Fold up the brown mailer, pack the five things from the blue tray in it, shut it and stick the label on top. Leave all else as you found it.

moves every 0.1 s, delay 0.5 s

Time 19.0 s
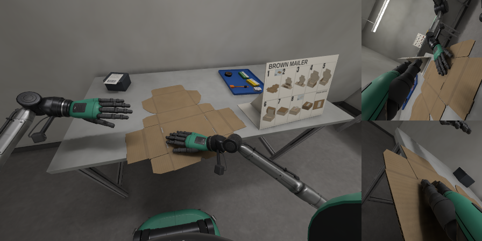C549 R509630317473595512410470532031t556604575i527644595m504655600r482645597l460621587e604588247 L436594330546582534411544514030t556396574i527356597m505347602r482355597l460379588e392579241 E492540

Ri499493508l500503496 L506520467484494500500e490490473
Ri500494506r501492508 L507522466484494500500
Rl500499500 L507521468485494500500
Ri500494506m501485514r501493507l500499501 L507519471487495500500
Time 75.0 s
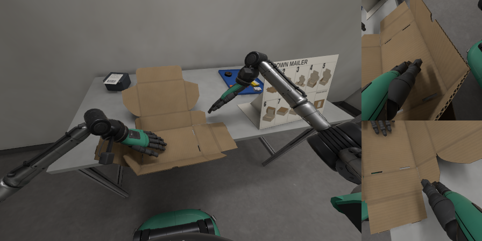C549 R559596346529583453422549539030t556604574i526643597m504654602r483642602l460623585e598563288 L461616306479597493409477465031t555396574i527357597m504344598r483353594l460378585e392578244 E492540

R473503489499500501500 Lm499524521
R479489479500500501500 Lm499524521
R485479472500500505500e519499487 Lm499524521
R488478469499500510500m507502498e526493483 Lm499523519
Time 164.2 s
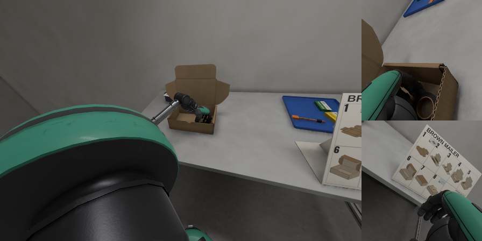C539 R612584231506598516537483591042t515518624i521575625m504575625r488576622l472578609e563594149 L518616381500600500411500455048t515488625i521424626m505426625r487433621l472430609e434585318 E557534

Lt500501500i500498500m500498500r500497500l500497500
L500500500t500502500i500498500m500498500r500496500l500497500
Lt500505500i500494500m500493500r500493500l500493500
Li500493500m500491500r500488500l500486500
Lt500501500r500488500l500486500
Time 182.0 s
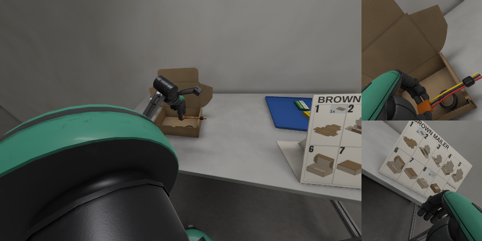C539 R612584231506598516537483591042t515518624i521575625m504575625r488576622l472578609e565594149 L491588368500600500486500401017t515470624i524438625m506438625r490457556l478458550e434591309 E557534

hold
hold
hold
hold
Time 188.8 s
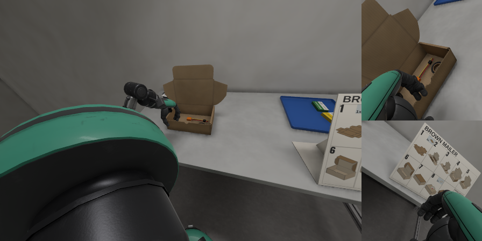C539 R612584231506599516537483591042t515518624i521575625m504575625r488576622l472578609e563594149 L479588360500600500431500428037t515479624i524427626m507427625r490459566l479461560e426594292 E557534

B536497464
B540497461
B543497458
B545497456
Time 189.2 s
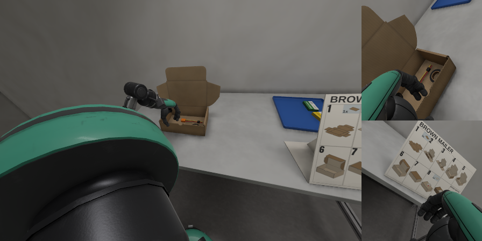C539 R612584231506598516537483591042t515518624i521575625m504575625r488576622l472578609e563594149 L479588360500600500431500428037t515479624i524427626m507427625r490459566l479461560e426595292 E557534

L500500500 B546497455
B547497455
B546497456
B544497457
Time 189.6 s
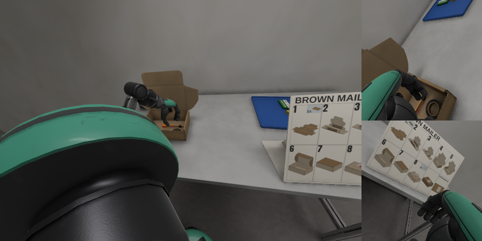C539 R612584231506598516537483591042t515518624i521575625m504575625r488576622l472578609e563594149 L479588360500600500431500428037t515479624i524427626m507427625r490459566l479461560e426594292 E557534

B542497459
B539498462
B534498467
B529498472
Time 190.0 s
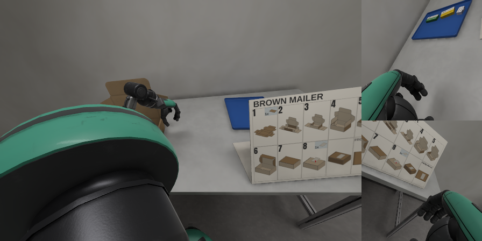C539 R612584231506598516537483591042t515518624i521575625m504575625r488576622l472578609e563594149 L479588360500600500431500428037t515479624i524427626m507427625r490459566l479461560e426594292 E557534

B524499477
B519500482
B513500488
B506499494
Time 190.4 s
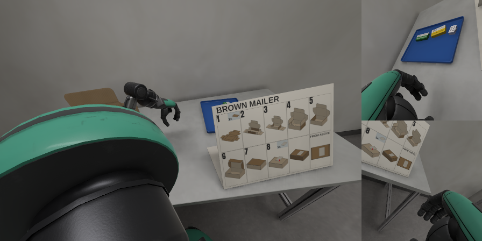C539 R612584231506599516537483591042t515518624i521575625m504575625r488576622l472578609e563594149 L479588360500600500431500428037t515479624i524427626m507427625r490459566l479461560e425594292 E557534

hold
hold
hold
hold
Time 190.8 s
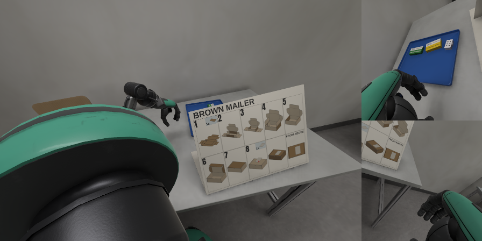C539 R612584231506599516537483591042t515518624i521575625m504575625r488576622l472578609e562594149 L479588360500600500431500428037t515479624i524427626m507427625r490459566l479461560e425594292 E557534

hold
hold
hold
L513501507500503500500t500504500i500496500m500496500
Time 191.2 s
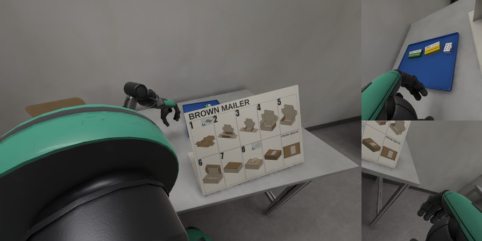C539 R612584231506598516537483591042t515518624i521575625m504575625r488576622l472578609e563594150 L479588360500600500431500428037t515479624i524427626m507427625r490459566l479461560e426595292 E557534

L529503516500506500500t500510500i500490500m500490500
L540505523500507500500t500515500i500485500m500486500
L544505526500508500500t500514500i500486500m500487500
L546505527500510500500
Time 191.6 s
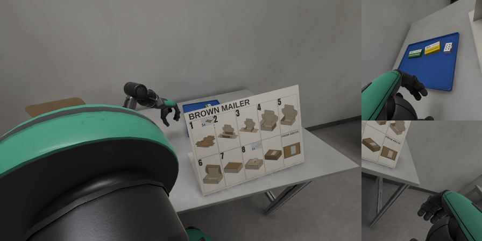C539 R612584231506599516537483591042t515518624i521575625m504575625r488576622l472578609e563594149 L479588360500600500431500428037t515479624i524427626m507427625r490459566l479461560e426594292 E557534

L546505526501510499500
L546505525501509499500
L547504525501509499500
L546504526501510499500
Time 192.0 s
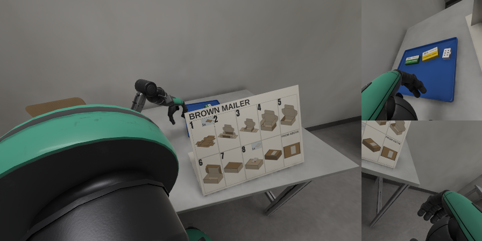C539 R612584231506598516537483591042t515518624i521575625m504575625r488576622l472578609e563594149 L487589364500600500427500432050t515485624i524421626m507421626r490459566l479461560e427592301 E557534

L545505527500510499500
L545506527500509498500
L544505526501509498500
L539505522501508499500
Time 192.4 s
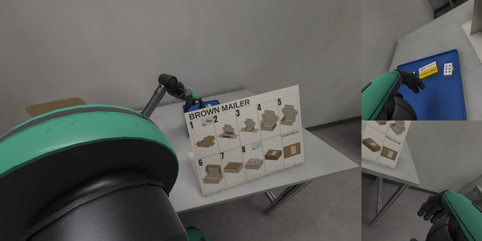C539 R612584231506598516537483591042t515518624i521575625m504575625r488576622l472578609e563594149 L506591375499600499418499442072t515496624i524410626m507410626r490459566l479461560e434585317 E557534

L531504517501506499500
L518503509
hold
L500499500501501499500
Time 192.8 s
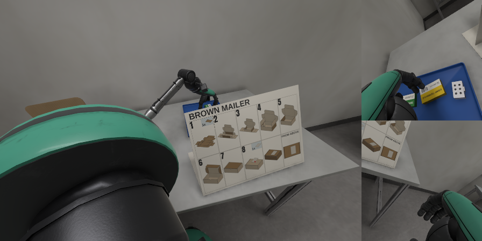C539 R612584231506599516537483591042t515518624i521575625m504575625r488576622l472578609e563594149 L527594388499600498410498456072t515497624i524409626m507410626r490459566l479461560e445576331 E557534

L500499500
hold
L500502500
L499514500
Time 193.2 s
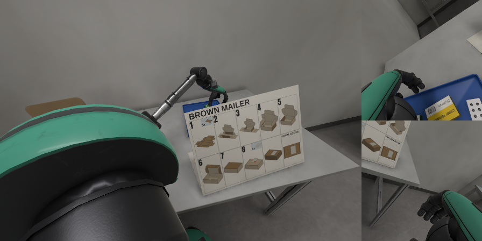C539 R612584231506599516537483591042t515518624i521575625m504575625r488576622l472578609e563594149 L540596395499600499407499464072t515497624i524409626m507410626r490459566l479461560e457573337 E557534

L499527500500502500500
L500534500
L501536500500502500500
L501533499
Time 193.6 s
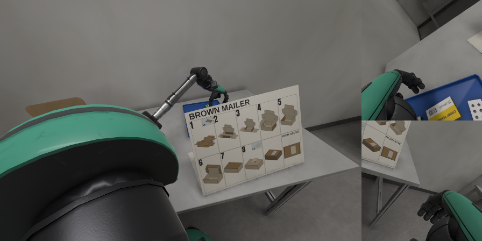C539 R612584231506599516537483591042t515518624i521575625m504575625r488576622l472578609e563594149 L540596395500600500406500465072t515497624i524409626m507410626r490459566l479461560e458574337 E557534

L502527499
L501516499
hold
hold
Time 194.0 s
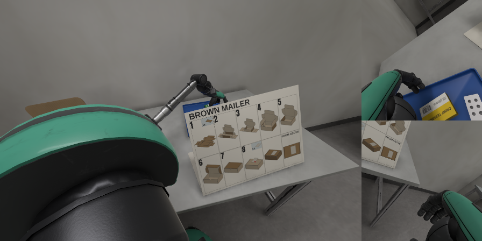C539 R612584231506598516537483591042t515518624i521575625m504575625r488576622l472578609e563594149 L540605395500600499406500467072t515497624i524409626m507410626r490459566l479461560e457577335 E557534

hold
hold
hold
L500499501
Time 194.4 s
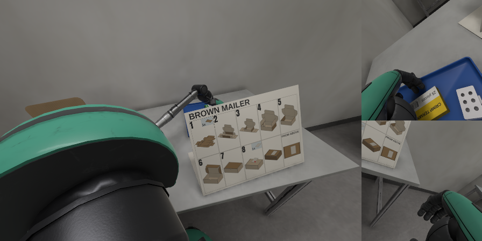C539 R612584231506599516537483591042t515518624i521575625m504575625r488576622l472578609e563594149 L541617395500600499405499468072t515497624i524409626m507410626r490459566l479461560e458580332 E557534

L501499501
hold
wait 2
Lt500494500i500503500m500505500
hold
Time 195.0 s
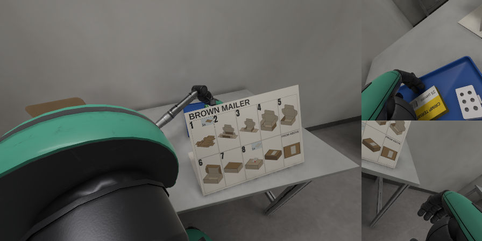C539 R612584231506599516537483591042t515518624i521575625m504575625r488576622l472578609e563594149 L541617395500600500405500468072t515497624i524409626m507410626r490459566l479461560e457580332 E557534

Li500503500m500505500
Lt500495500i500503500m500505500
Lt500496500i500503500m500505500
Lt500496500i500503500m500505500
Lt500496500i500503500m500505500
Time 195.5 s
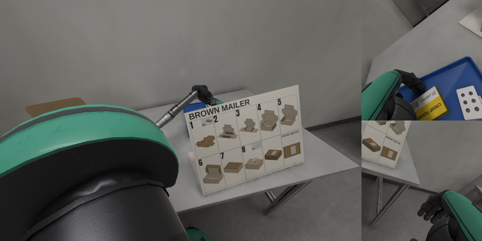C539 R612584231506599516537483591042t515518624i521575625m504575625r488576622l472578609e563594149 L541617395500600500405500468067t515494624i524411626m507413626r490459566l479461560e458580332 E557534

Lt500496500i500503500m500506500
Lt500496500i500504500m500506500
Lt500501500i500504500m500501500
Li500504500
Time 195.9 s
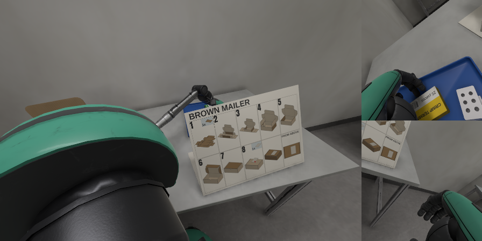C539 R612584231506599516537483591042t515518624i521575625m504575625r488576622l472578609e563594149 L541617395500600500405500468057t515488624i524415626m507419626r490459566l479461560e458580332 E557534

Li500505500
Li500506500
Li500506500
Lt500499500i500501500m500501500
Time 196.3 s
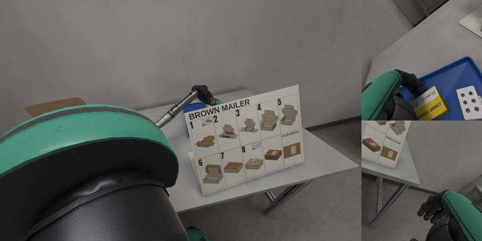C539 R612584231506599516537483591042t515518624i521575625m504575625r488576622l472578609e563594149 L541617395500600500405500468050t515486624i524418626m507423626r490459566l479461560e458580332 E557534

Lt500492499i500503499m500504499r500500499l500500499
Lt501484498i499506498m499507498r500500497l500500497
L500492500t501481497i499509498m499509497l501500497
L499478500r500500497
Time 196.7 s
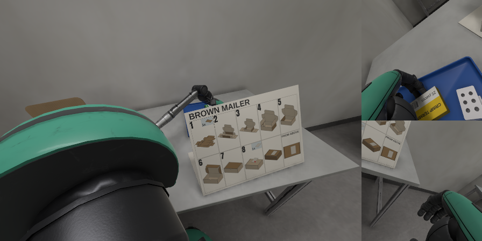C539 R612584231506599516537483591042t515518624i521575625m504575625r488576622l472578609e563594149 L541617395500600500405500468049t515488624i524424626m507423626r490459566l479461560e458580332 E557534

L499463500t501482498i499510499m500509498r500500497l501499498
L499452499l501500498
L495449496500499500500r500500497l500500498
L485452491500497500500l500500498
L472465485500494500500t501481497r499500497l500500498e474496497
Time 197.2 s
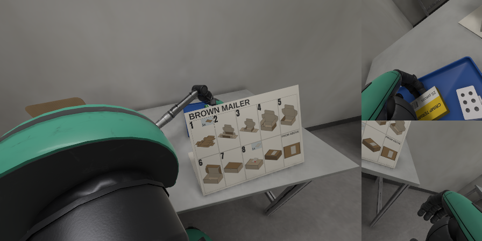C539 R612584231506599516537483591042t515518624i521575625m504575625r488576622l472578609e563594149 L541616395500600499405499468045t515485624i524425625m506425625r490459564l479461557e458580333 E557534

L460481478499492500500e463505486
L453494474499491500500r500499498l500499498e459513477
L451499472499490500500e463519470
L451501471499489501500
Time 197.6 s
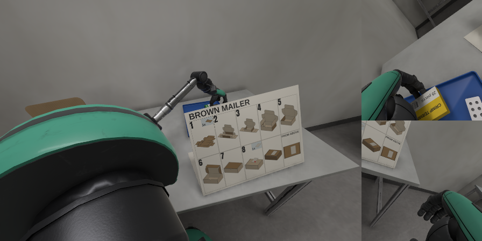C539 R612584231506599516537483591042t515518624i521575625m504575625r488576622l472578609e563594149 L540598395500600500406500467045t515486624i524426626m506425625r491459561l479461555e457574336 E557534

L450500471499489501500r499499499l500499499
L449500471499490501500
L449500472499490501500
L450500472499490501500r500499499
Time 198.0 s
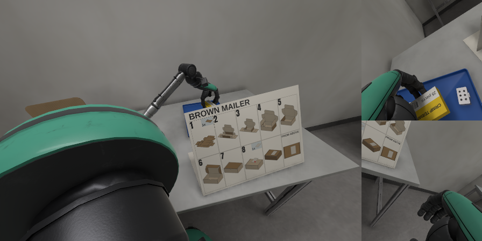C539 R612584231506598516537483591042t515518624i521575625m504575625r488576622l472578609e563594149 L525588386501600500410501457045t515485624i524426626m506425625r490459558l479460552e443576331 E557534

L451501472499490501500
L455501474499490502500
L462501478499492502500
L474501485499495501500
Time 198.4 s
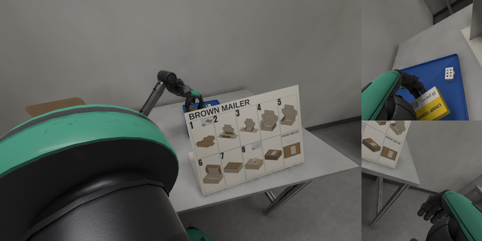C539 R612584231506599516537483591042t515518624i521575625m504575625r488576622l472578609e563594149 L504588374501600500417501444045t515485624i524426626m506425625r490458557l478459551e431586315 E557534

L487501493
L496500499499499501500
hold
hold
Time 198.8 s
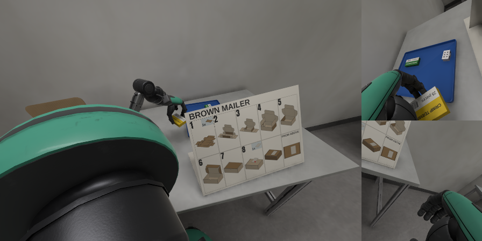C539 R612584231506598516537483591042t515518624i521575625m504575625r488576622l472578609e563594149 L484588363501600501427501432045t515485624i524426626m506425625r490457556l478459551e426593296 E557534

B497500503
L500500499 B489500510
B477501521
B465501533
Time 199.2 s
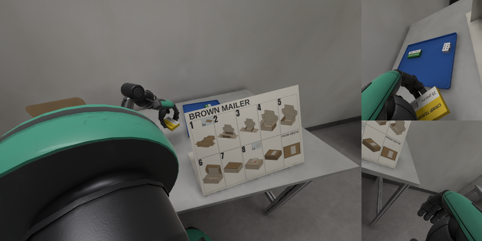C539 R612584231506598516537483591042t515518624i521575625m504575625r488576622l472578609e563594149 L478588359500600500430501429045t515485624i524426626m506425625r490457556l478459551e425595290 E557534

B455500543
B447500551
B440500558
B436499562
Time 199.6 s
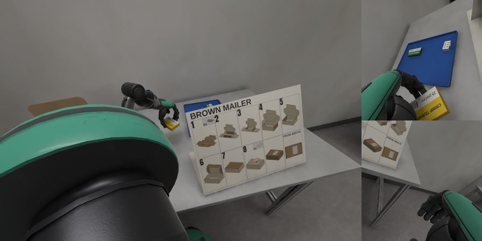C539 R612584230506599516537483591042t515518624i521575625m504575625r488576622l472578609e562593149 L477588359499600500430499429045t515485624i524426626m506425625r490457556l478459551e423594289 E557534

B434499563
B434499562
B437500560
B444500554
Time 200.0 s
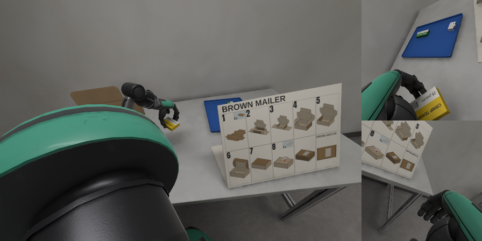C539 R612584230506599516537483592042t515518624i521575625m504575625r488576622l472578609e563593149 L477588358500600499430499429045t515485624i524426626m506425625r490457556l478459551e425594290 E557534

B452500546
B462500537
B473501527
B485501515
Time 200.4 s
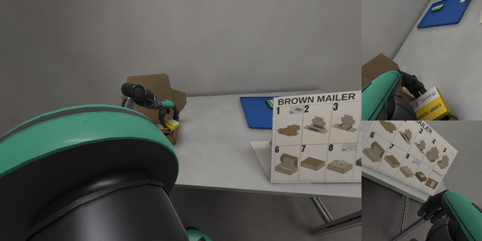C539 R612584231506599516537483592042t515518624i521575625m504575625r488576622l472578609e563594149 L478588358500600500430500429045t515485624i524426626m506425625r490457556l478459551e425594290 E557534

hold
hold
hold
hold
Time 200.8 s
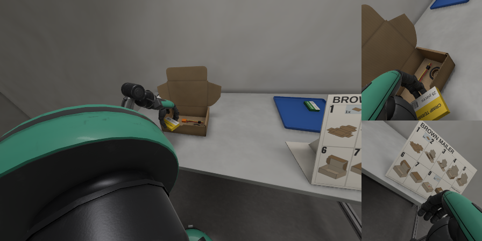C539 R612584231506598516537483591042t515518624i521575625m504575625r488576622l472578609e564594149 L478588359500600500430500429045t515485624i524426626m506425625r490457556l478459551e426595291 E557534

hold
hold
hold
hold
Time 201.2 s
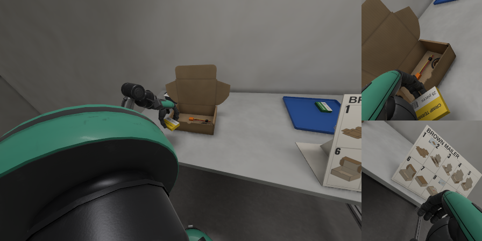C539 R612584231506599516537483591042t515518624i521575625m504575625r488576622l472578609e563594149 L477588358500600500430500429045t515485624i524426626m506425625r490457556l478459551e425594290 E557534

L506500514500494500500
L511500530500488500500
L515500541500485500500
L516501546500483500500
